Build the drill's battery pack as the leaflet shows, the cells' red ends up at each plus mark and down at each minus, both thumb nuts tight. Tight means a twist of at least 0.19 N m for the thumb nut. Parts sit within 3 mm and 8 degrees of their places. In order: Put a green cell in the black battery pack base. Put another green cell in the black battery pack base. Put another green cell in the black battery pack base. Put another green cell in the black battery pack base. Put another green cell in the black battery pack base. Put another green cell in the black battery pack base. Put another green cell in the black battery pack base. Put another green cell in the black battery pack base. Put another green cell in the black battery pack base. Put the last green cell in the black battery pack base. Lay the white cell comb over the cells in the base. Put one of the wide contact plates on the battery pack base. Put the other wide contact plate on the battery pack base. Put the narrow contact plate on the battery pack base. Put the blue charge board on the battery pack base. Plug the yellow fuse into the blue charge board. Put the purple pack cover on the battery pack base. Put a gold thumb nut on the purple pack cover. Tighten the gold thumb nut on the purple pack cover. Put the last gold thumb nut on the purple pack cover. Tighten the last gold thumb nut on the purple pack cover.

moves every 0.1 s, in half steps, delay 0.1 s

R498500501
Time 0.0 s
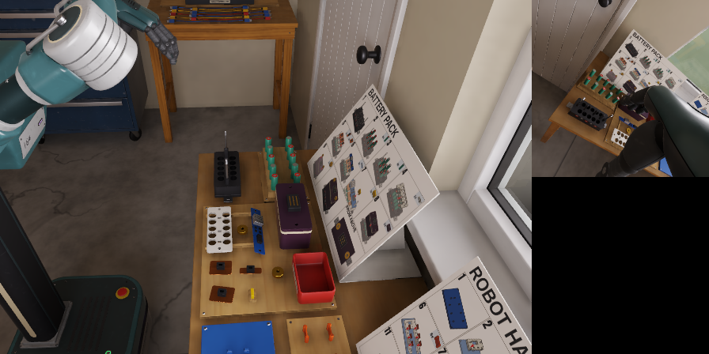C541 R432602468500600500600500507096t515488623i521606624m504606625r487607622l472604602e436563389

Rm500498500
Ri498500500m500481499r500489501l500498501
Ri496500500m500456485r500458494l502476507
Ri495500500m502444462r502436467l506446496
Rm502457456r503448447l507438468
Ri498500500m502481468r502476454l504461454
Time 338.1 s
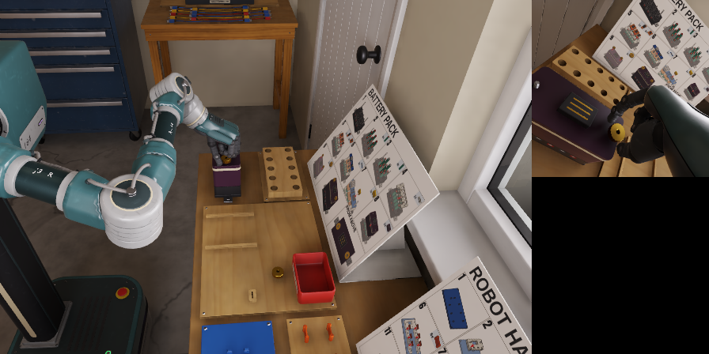C541 R475661452503600499599497510004t499534624i531561625m507545569r490541562l479541556e445624367

Rt508510499i494490497
Rt509506499i496493498
Ri495494498
Rt510505499
Rt510505498i494494497
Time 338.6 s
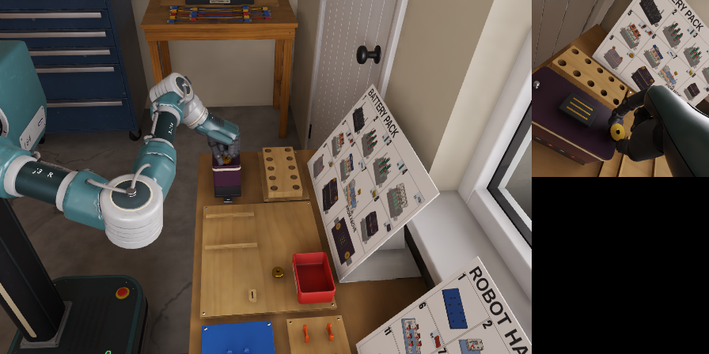C541 R475661452503600499599497510003t504535624i526561626m507545569r490541562l479541556e445624367

Rt511506498i494494497
Rt511507498i494493497
Rt510508497i494492497
Rt509509497i495491497
Ri497491497
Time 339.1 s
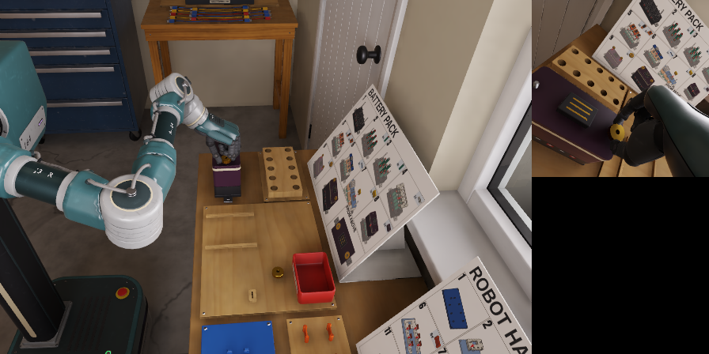C541 R475661452503600499599497510009t513531624i517565625m507545569r490541562l479541556e445624366

Rt502498500i498502500
Rt501495500i500505500
Rt499495500
Rt494497500i506502500
Rt488502500i511498500
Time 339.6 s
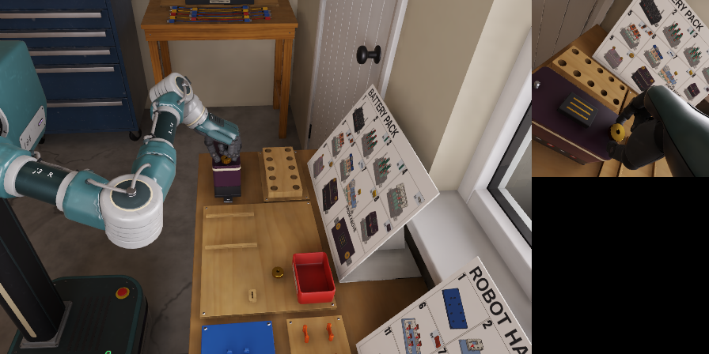C541 R475661452503600499599497510016t513526624i517569625m507545569r490541562l479541556e445624367

Rt485506500i514494500
Rt489508500i510492500
Rt497509499i504492499
Rt505510499i497491498
Rt508511499i494490498
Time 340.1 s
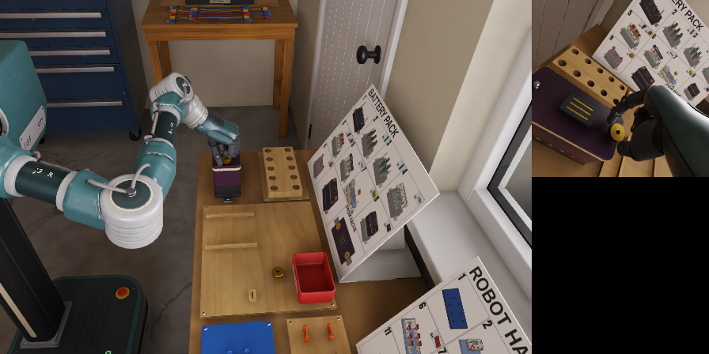C541 R475661452503600499599497510001t501536624i530559625m507545569r490541562l479541556e445624367

Rt509506500i495493499
Ri496494498
Rt509505499i496494497
Rt509505498i494495497
Rt510505498
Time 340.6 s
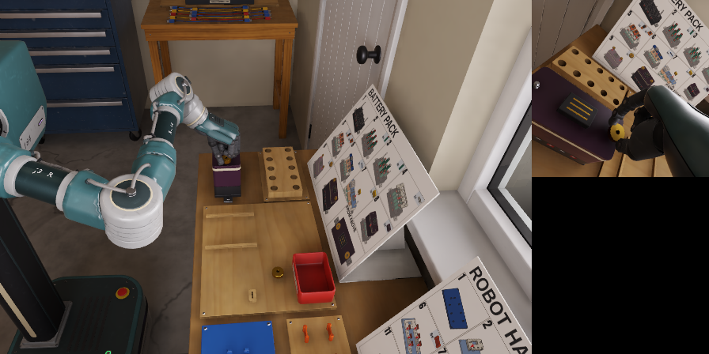C541 R475661452503600499599497510003t504535624i526561625m507545569r490541562l479541556e445624367

Rt511506497i493494497
Rt511507497i494493497
Rt510508497i494492497
Rt509509498
Rt503499500i497501500
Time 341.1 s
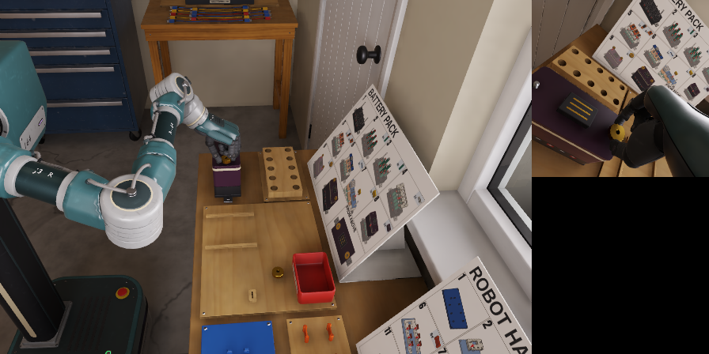C541 R475661452503600499599497510010t514530624i516565625m507545569r490541562l479541556e445624366

Rt501496500i499504500
Rt500495500i500505500
Rt497497500i504503500
Rt491500500i510500500
Rt486505500i514495500
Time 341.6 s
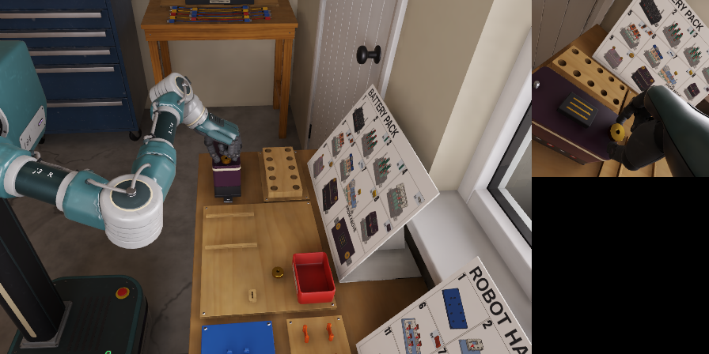C541 R475661452503600499599497510016t511526624i519569625m507545569r490541562l479541556e445624367

Rt486508500i512493500
Rt493508500i506492500
Rt502510499i499491499
Rt508511499i495489498
Rt510507500i495492498
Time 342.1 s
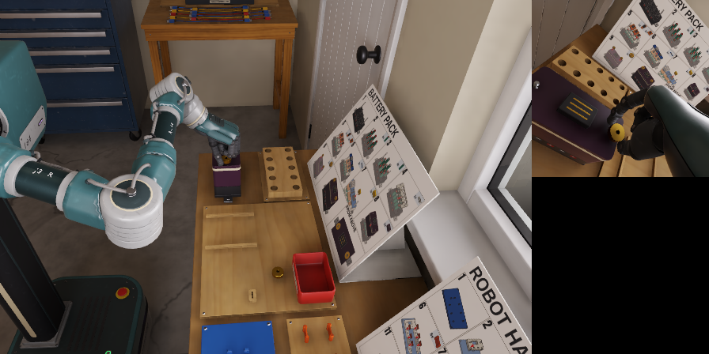C541 R475661452503600499599497510001t501536624i530560625m507545569r490541562l479541556e445624367

Ri495493498
Rt508505499
Rt508505498i495494497
Rt509505498i495494497
Rt510506498i495494497
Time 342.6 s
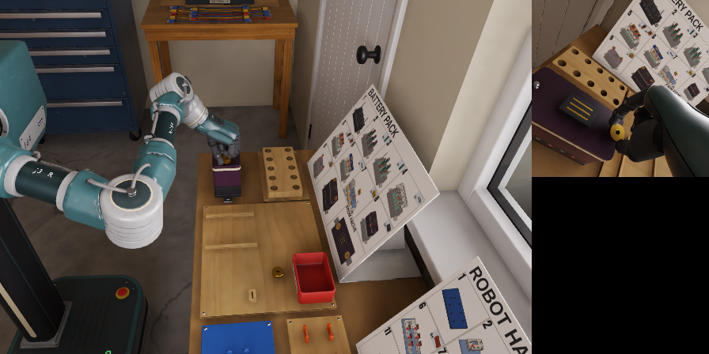C541 R475661452503600499599497510004t504534624i525561625m507545569r490541562l479541556e445624367

Rt510506498i495493497
Rt510507498i495493497
Rt509508498
Rt503499500i497501500
Rt501497500i499502500
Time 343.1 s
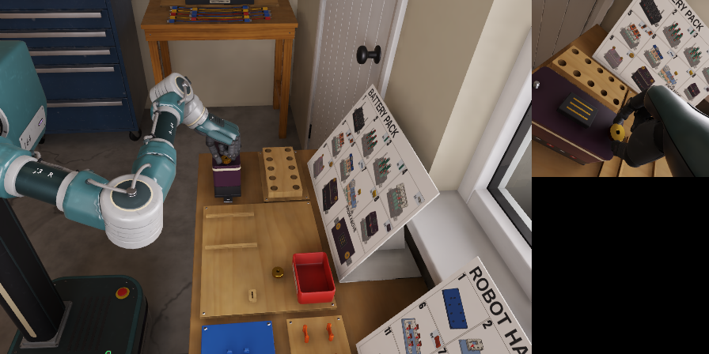C541 R475661452503600499599497510010t510530624i519565625m507545569r490541562l479541556e445624366

Rt500495500i500504500
Rt499497500i502503500
Rt495500500i506500500
Rt491504500i509497500
Rt490506500i510494500
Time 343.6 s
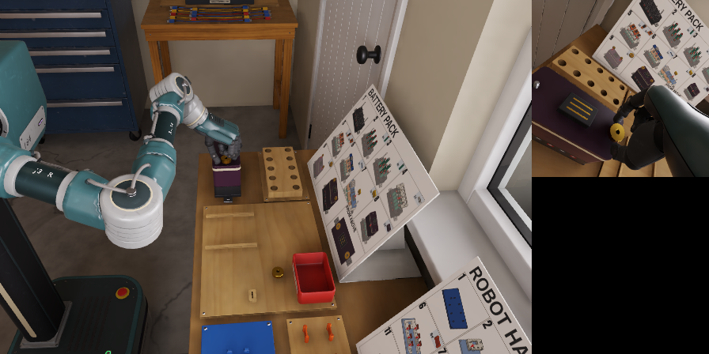C541 R475661452503600499599497510015t507527624i523568625m507545569r490541562l479541556e445624367

Rt493507500i506493500
Rt500508500i501492499
Rt506510499i496490498
Rt509510499i494490497
Rt508505499i495494498
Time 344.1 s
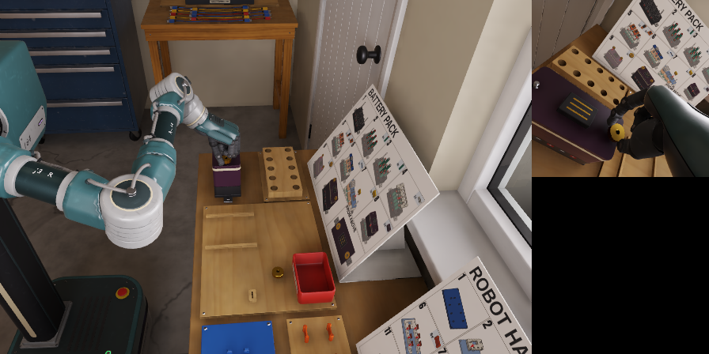C541 R475661452503600499599497510000t501537624i529559625m507545569r490541562l479541556e445624367

hold
hold
Rt508505500
Ri497494498
Rt508506499
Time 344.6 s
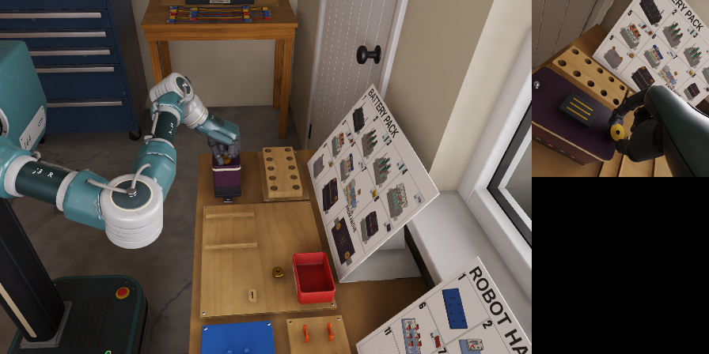C541 R475661452503600499599497510002t503535624i527560625m507545569r490541562l479541556e445624367

Ri496494498
hold
Rt507506499
Rt504507499i498493498
Rt500502500i501498499
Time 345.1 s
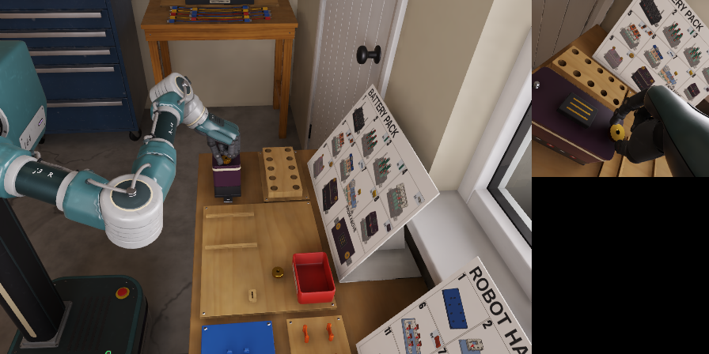C541 R475661452503600499599497510004t504534624i525561626m507545569r490541562l479541556e445624367

Rt497497500i504503500
Rt498496500i503504500
Rt502494500i498505500
Rt507494500i492506500
Rt512495500i489505500
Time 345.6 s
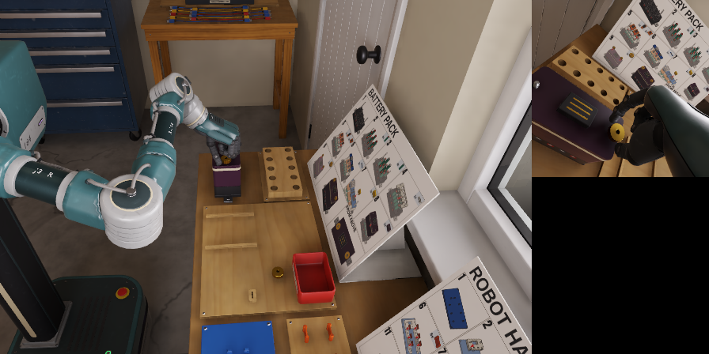C541 R475661452503600499599497510013t505528624i525567626m507545569r490541562l479541556e445624367

Rt499500500i501500500
Rt501500500i499499500m500499502r500500501
Rt504498500i495500500m499499504r500499503l500499503
Rm499499504l500498503
Rm499499503r500499503
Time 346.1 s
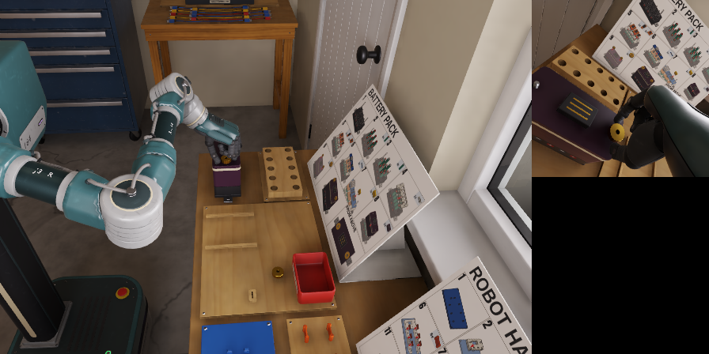C541 R475661452503600499599497510016t513525624i516569626m506544573r490541565l479540558e445624367

R499500503
R499500504m500500501l500500501
hold
hold
Rt500501500i500498500
Rt500505500i500494500
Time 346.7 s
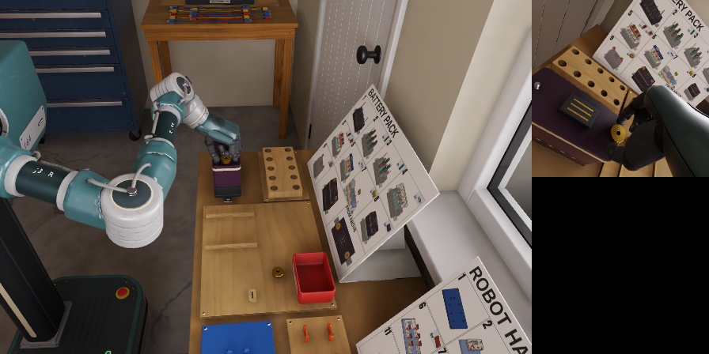C541 R475661452503600499599497510017t515525624i515570626m506543574r490540566l479539560e445624367

hold
Rt500504500i500493500
Ri500498499
Rt501504499i501493498r500500499l500500499
Rt501508498i502490497m500500497r500500497l500500498
Rt501511497i502487496l501500497
Rm500500497r500500497
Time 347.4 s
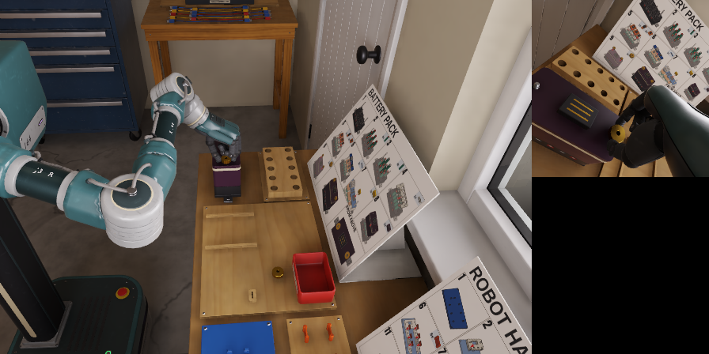C541 R475662452503600499599497510010t515529624i515564626m506544572r490540564l479539558e445624367

Ri502487496m500500497r500500497l501501497
Rm500500497
Rm500500497r500500497l500500498
Rm500500497r500500497l500500498
hold
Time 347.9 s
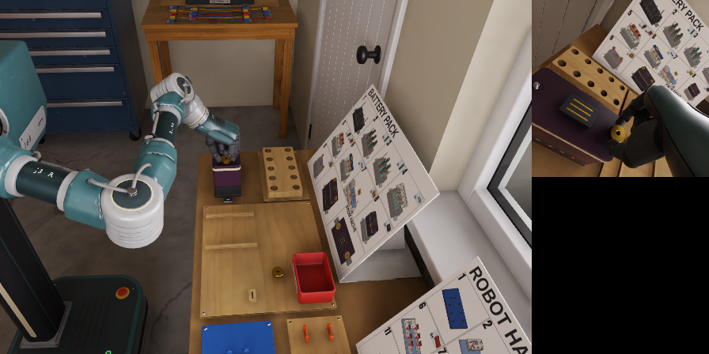C541 R475662452503600499599497510010t515529624i516564625m506544568r490540560l479539554e445624367

Rm500500497r500501497l500501498
hold
Rm500500497l500501498
hold
Rm500501498r500501499l500501499
hold
hold
Rr500501499
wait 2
Rt501509498i501491498m500500501r500500501l500500501
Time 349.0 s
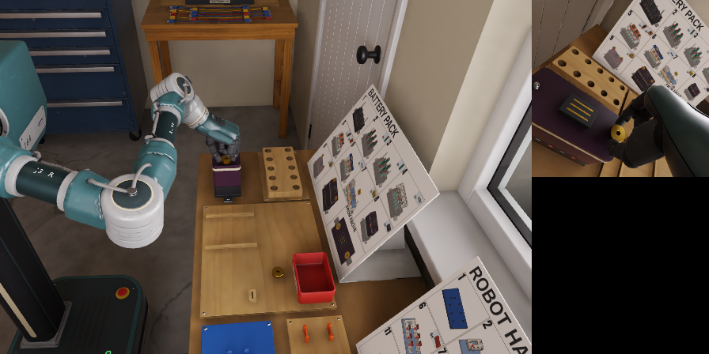C541 R475662452503600499599497510010t515529624i515565626m506545563r490542556l478542552e445624367

Rt500498500i500502500m500500502r500499502
Rt499495500i501505500m500500503r500499503l500499502
Rt495496500i505503500l501499502
Rt489500500i511499500m500500502r500500502l501499502
Rt486505500i514495500m500500502r500500502
Rt488507500i512493500l500500501
Rt496509500i504492499m500500502l500500501
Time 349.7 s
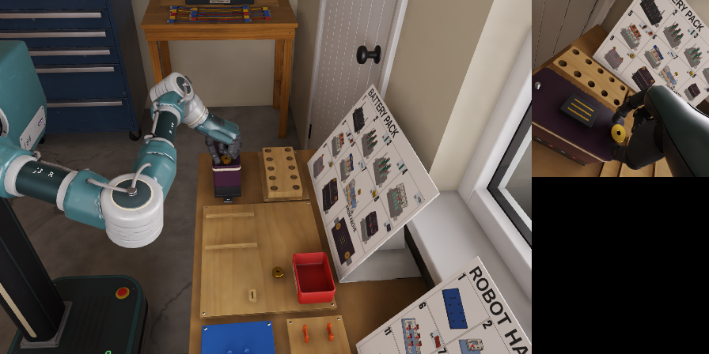C541 R475661452503600499599497510012t503528624i528565626m506545567r490541560l479540554e445624367

Rt504511499i497489498r500500501l500500501
Rt510513499i493487497
Rt511508499i494491497l500500501
Rt511508499m500500501r500500501
Ri494493497
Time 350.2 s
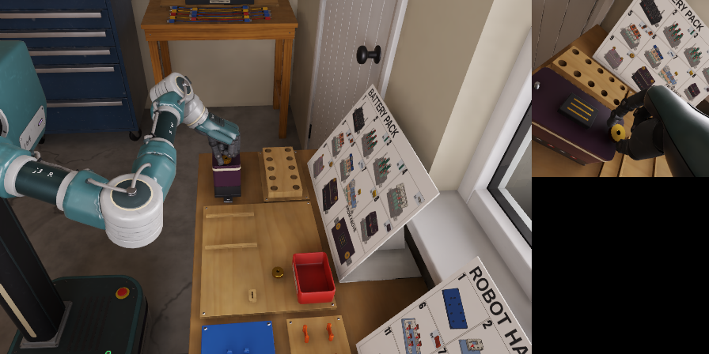C541 R475661452503600499599497510002t502534624i528557625m506545568r490541561l478540556e445624367

Rt511509498i494492497
Rt512509497i494492496
Rt512510496i494491496
Rt512512496i494491496
Rt510513496i494489496
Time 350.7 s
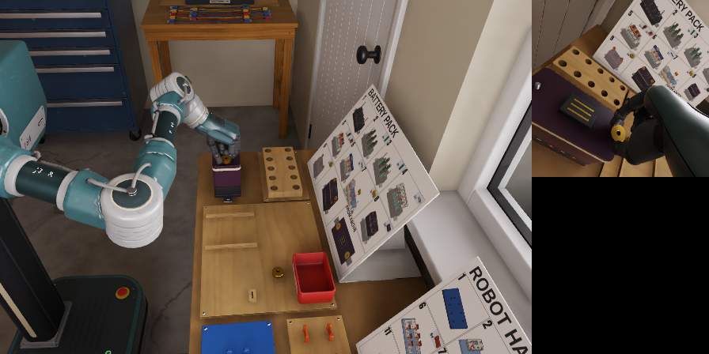C541 R475662452503600499599497510009t510530625i522562626m506545569r490541562l478540556e445624367

Rt509514496
Rt503500499i497501500
Rt502497499i499504500
Rt500496499i499505500
Rt497497500i502503500
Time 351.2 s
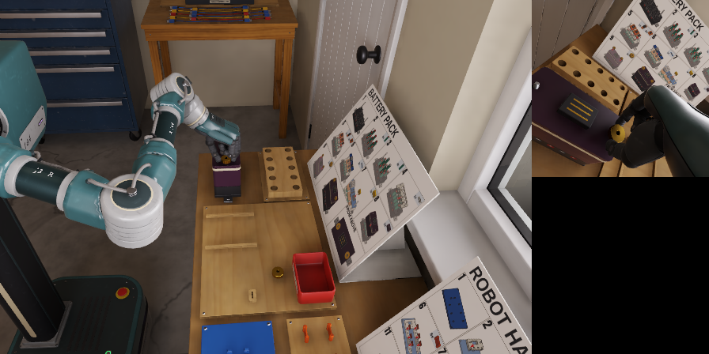C541 R475662452503600499599497510014t517527624i515566626m506545569r490541562l478540556e445624367

Rt490499500i508501500
Rt485504500i514496500
Rt484508500i514493500
Rt491509500i508492499
Rt501511500i500490499
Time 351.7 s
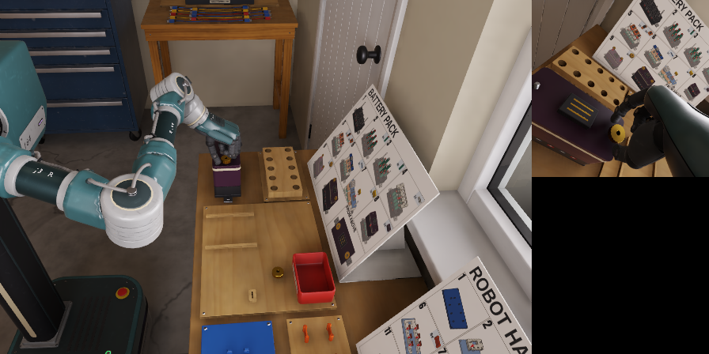C541 R475661452503600499599497510010t500529624i530564626m506545569r490541562l478540556e445624367

Rt509512499i494488497
Rt511512498i493488496
Rt511507499i495492497
Rt511507499i495493497
Rt512507499i495493497
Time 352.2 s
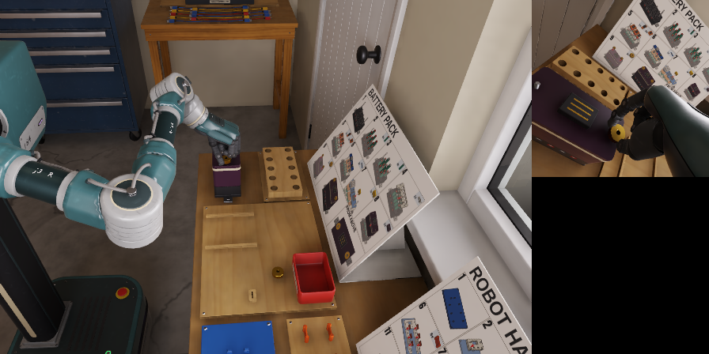C541 R475662452503600499599497510001t502535624i527557625m506545569r490541562l478540556e445624367

Rt512508498i494493497
Rt512509497i494492496
Rt512510496i494491496
Rt512511496i495490496
Ri496489496
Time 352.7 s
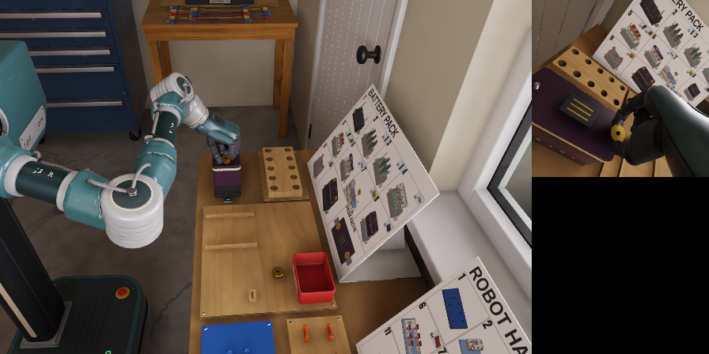C541 R475662452503600499599497510008t510531624i520563625m506545569r490541562l478540556e445624367

Rt508513496
Rt503498500i498503500
Rt502495500i499505500
Rt500495500i500505500
Rt494497500i505502500
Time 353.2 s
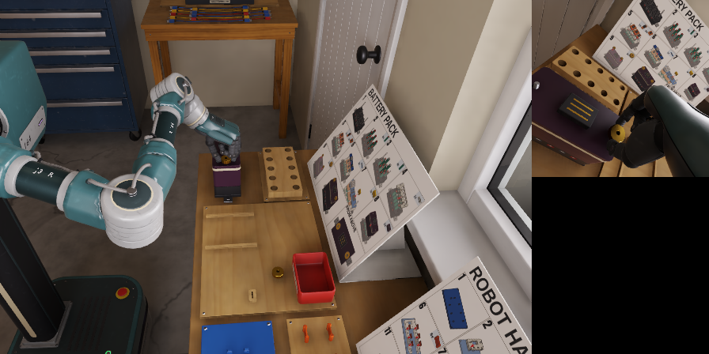C541 R475661452503600499599497510014t516527624i515567625m506545569r490541562l478540556e445624367

Rt487502500i512498500
Rt484506500i515494500
Rt488508500i511492500
Rt497510499i503491499
Rt506512499i496489498
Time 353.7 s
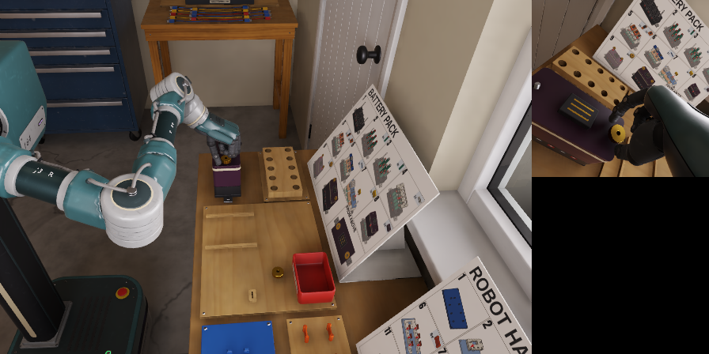C541 R475661452503600499599497510007t499531624i531562625m506545569r490541562l478540556e445624367

Rt510513498i493487496
Rt511508500i495492498
Rt511507499i495492497
Rt511507499i495493497
R499500503t512508498i494492497
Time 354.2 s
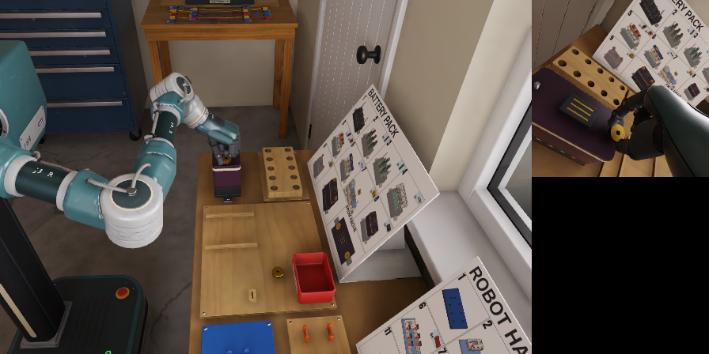C541 R475661452503600499599497510002t503534625i527558625m506545569r490541562l478540556e445624367

Rt512509497i494492496
Rt513510496i494491496
Rt513511496i494490496
Rt512512496i495489496
hold
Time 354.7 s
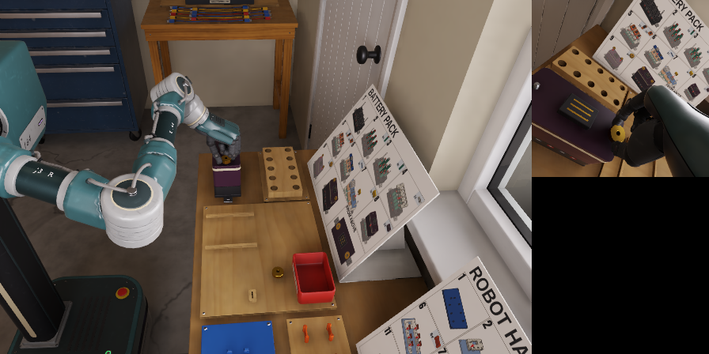C541 R475662452503600499599497510010t511529624i518563626m506545569r490541562l478540556e445624367

Rt505500500i498501500
Rt503497500i499504500
Rt501496500i499505500
Rt496497500i503503500
Rt489500500i509500500
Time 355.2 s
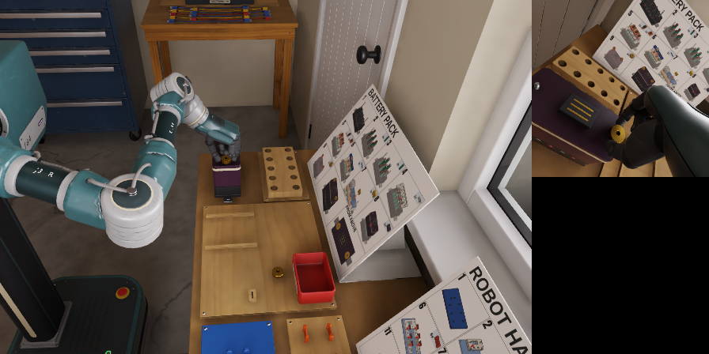C541 R475661452503600499599497510015t516526624i515568626m506545569r490541562l478540556e445624367

Rt485505500i515495500
Rt486508500i514493500
Rt493509499i507492499
Rt502511499i498490498
Rt509512499i493487497
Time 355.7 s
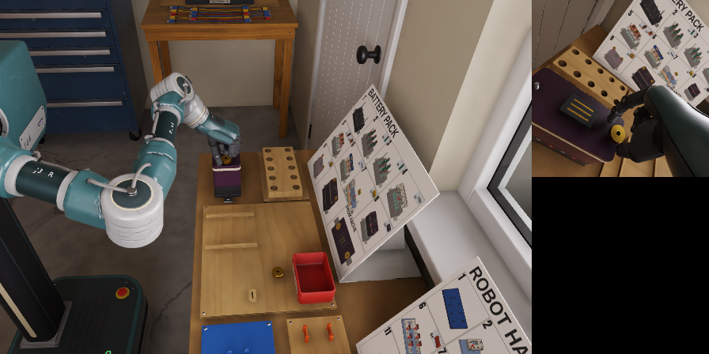C541 R475661452503600499599497510005t499533624i531561625m506545569r490541562l478540556e445624367

Rt512509500
Rt511508499
Rt511508499i495493497
Rt512508498i494493497
Rt512509497i493492496
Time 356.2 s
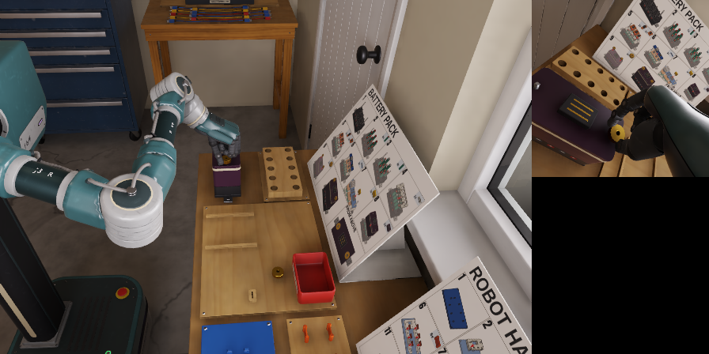C541 R475661452503600499599497510004t503533625i527558626m506545569r490541562l478540556e445624367

Rt512510496i493492496
Rt512512496i494491496
Rt511513496i495490496
Rt510514496
Rt504501499i497501500
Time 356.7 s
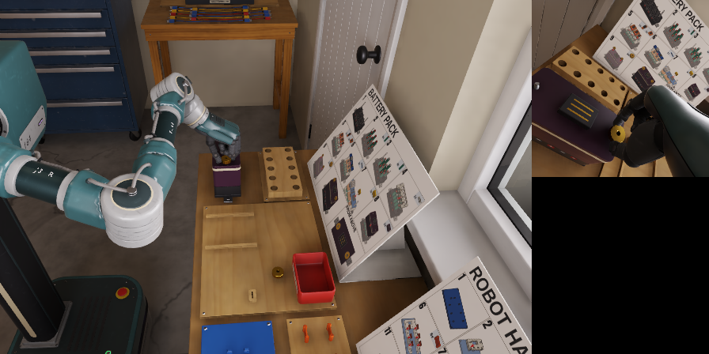C541 R475662452503600499599497510010t514529625i517563625m506545569r490541562l478540556e445624367

Rt502498499i498503500
Rt501496499i499505500
Rt499497500i501504500
Rt493499500i507502500
Rt486503500i513497500
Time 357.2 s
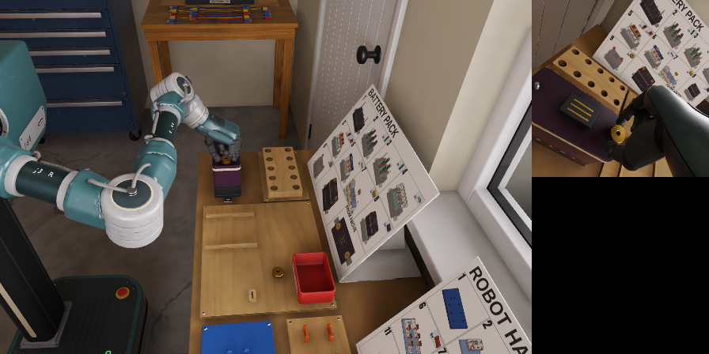C541 R475661452503600499599497510017t516525624i516569626m506545569r490541562l478540556e445624367

Rt484507500i515493500
Rt489508500i509492500
Rt498510500i501491499
Rt507512499i495488497
Rt510513498i493487496
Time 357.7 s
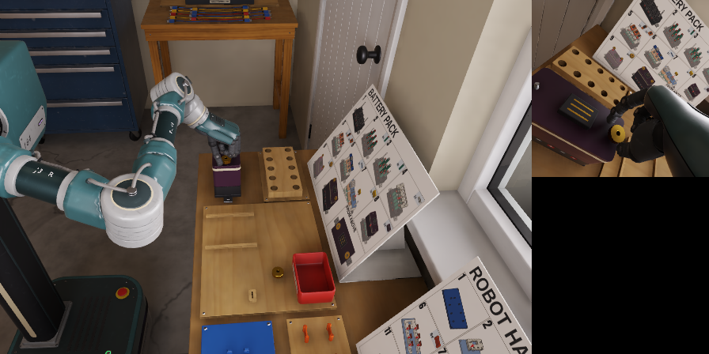C541 R475661452503600499599497510003t500534624i530559625m506545569r490541562l478540556e445624367

Rt511508499i495492497
Rt511507499
Rt512507499i495493497
Rt512508498i494493497
Rt512509497i493493496
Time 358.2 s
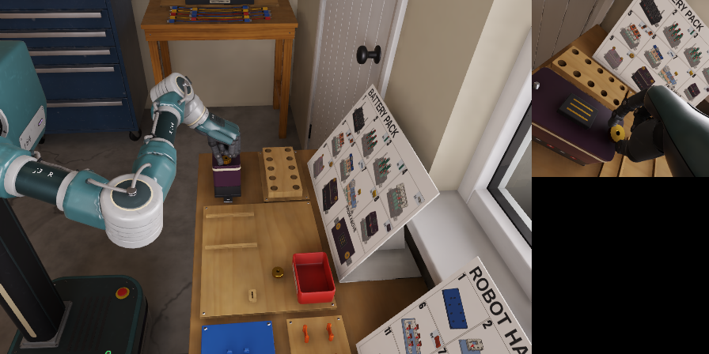C541 R475661452503600499599497510004t504533624i526558625m506545569r490541562l478540556e445624367

Rt512510496i493492496
Rt512512496
Rt511513496i497489497
hold
Rt504499500i498502500
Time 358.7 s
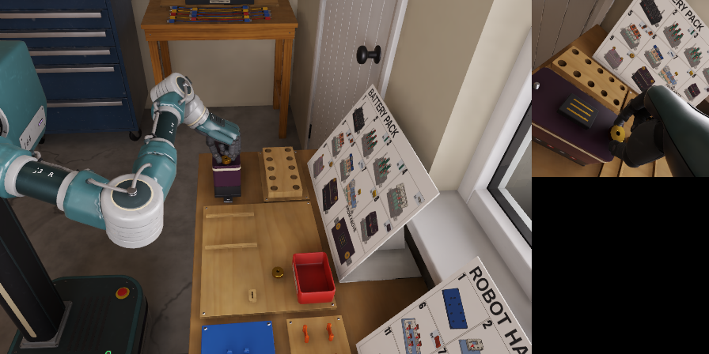C541 R475662452503600499599497510009t514530624i517563626m506545569r490541562l478540556e445624367

Rt502495500i498505500
hold
Rt496497500i504503500
Rt488501500i510499500
Rt484506500i515495500
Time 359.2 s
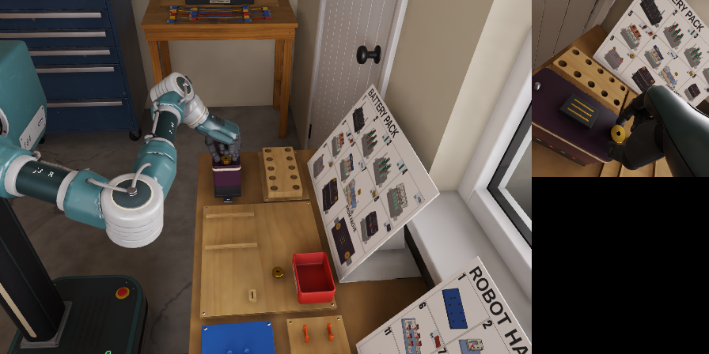C541 R475661452503600499599497510016t516525624i516568626m506545569r490541562l478540556e445624367

R498500501t486508500i513493500
Rt495509499i505491499
Rt504511499i497489498
Rt510513498i493487496
Rt511508499i494491497
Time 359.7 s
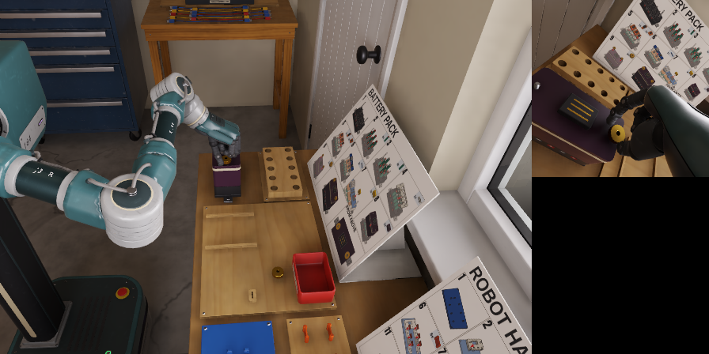C541 R475662452503600499599497510001t501535624i529557625m506545569r490541562l478540556e445624367

Rt511507499
Rt511507499i495493497
Rt511508498i494493497
Rt512509497i493493496
Rt513510497
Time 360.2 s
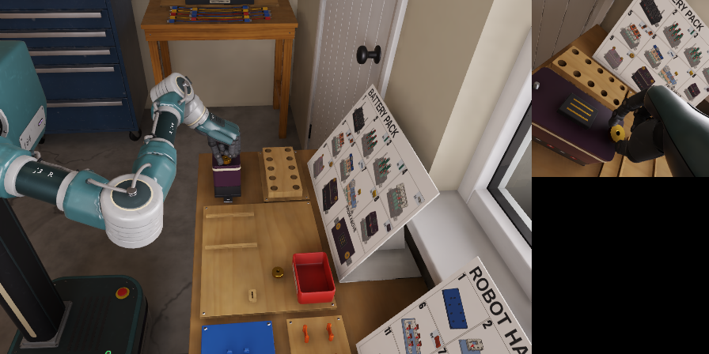C541 R475662452503600499599497510005t504533624i525560625m506545569r490541562l478540556e445624367

Rt513511496i495490496
Rt512512496i496489496
Ri496489497
Rt505500500i496501500
Rt504497500i498504500
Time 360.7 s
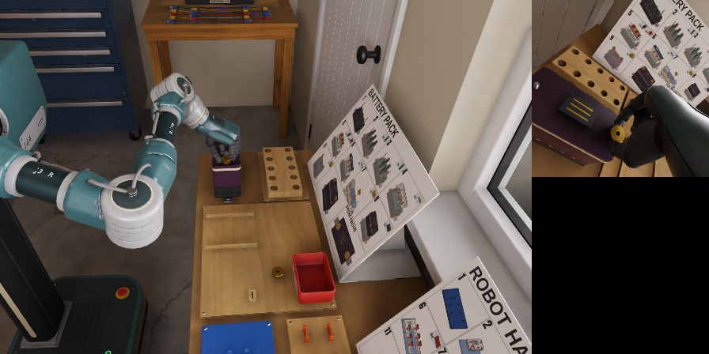C541 R475662452503600499599497510010t514529624i516564626m506545569r490541562l478540556e445624367

Rt502496500i499505500
Rt498496500i502503500
Rt490499500i508500500
Rt485504500i514496500
Rt485508500i515493500
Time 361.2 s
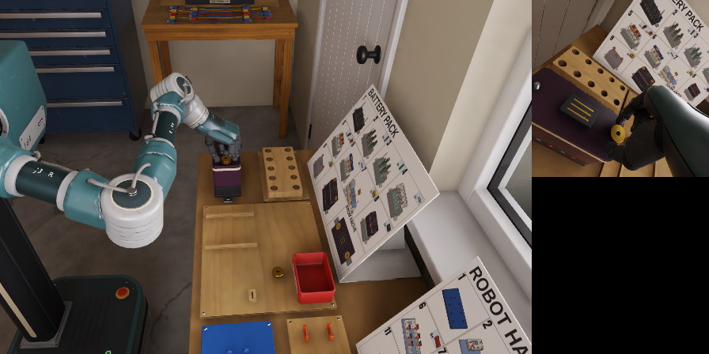C541 R475662452503600499599497510016t511525624i520568626m506545569r490541562l478540556e445624367

Rt492509500i509492500
Rt501510499i500490498
Rt508512499i493488497
Rt510512498i492488496
Rt511508499i495492497
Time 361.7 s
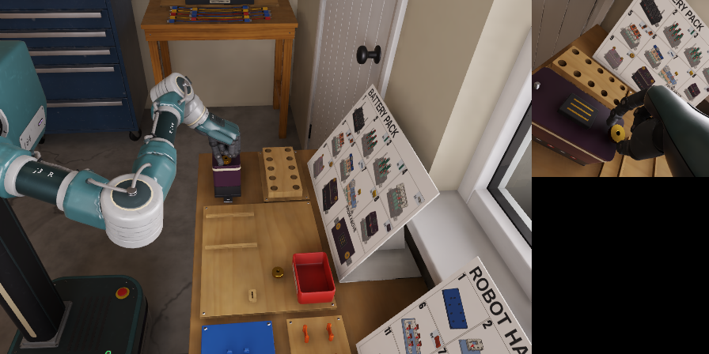C541 R475662452503600499599497510002t501535624i528558625m506545569r490541562l478540556e445624367

Rt511508499i495492497
Rt512508498
Rt512509497i494492496
Rt513510497i494492496
Rt512511496i493491496
